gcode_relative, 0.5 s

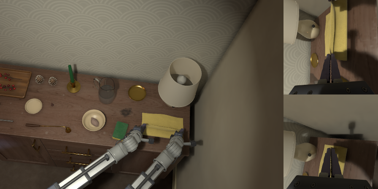R 624 -562 65, 66 -31 -68, -74 -9 -67, 2. L 626 -354 65, 66 -31 -69, -74 -9 -67, 2. Camera 41 -225 1599, 45 -6 -89, 9 -99 11

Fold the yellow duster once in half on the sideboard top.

T1 G91 G1 X42.9 Y-1.7 Z-25.3 A7.1 B6.8 C2.1 S0.1
T2 G91 G1 X42.9 Y-2.6 Z-24.9 A7.0 B7.0 C2.0 S4.1
